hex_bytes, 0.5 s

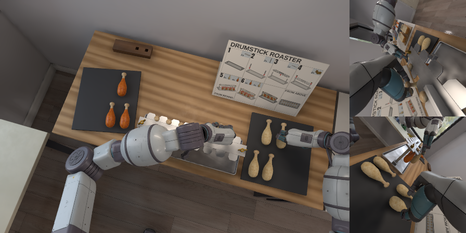R 501 1121 226, 5 97 25, -97 -1 25, 32, tips 21 22 153, 22 94 155, 8 54 93. L 194 1038 258, 16 79 58, -96 -1 27, 8, tips 22 -38 153, 24 -78 154, 9 -55 78. Base. Camera 1216, 0 96 28, 100 0 0

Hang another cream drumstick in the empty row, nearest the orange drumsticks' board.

8108008478048187F3BCC800800800800800800800800800800800800800800800FFF800800800800800800800800800800800800
